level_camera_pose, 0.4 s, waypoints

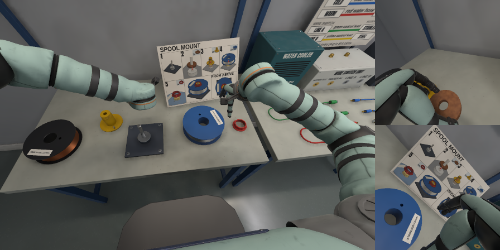R 148 400 369, 0 100 0, -13 0 99, 81, tips 13 -10 103, 18 89 104, 3 90 105. L -198 457 424, 12 90 41, 96 0 -29, 35, tips 13 -6 105, 12 -70 105, 5 -38 53. Base. Camera 612, 1 82 57, 100 -1 0
R537600342500600500487500599081t500500500i500500500m500500500 L451614356512590541596500471035t500500500i500500500m500500500 B500500500

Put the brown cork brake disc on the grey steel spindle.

L452612338493591542599500516020t500490500i501509499
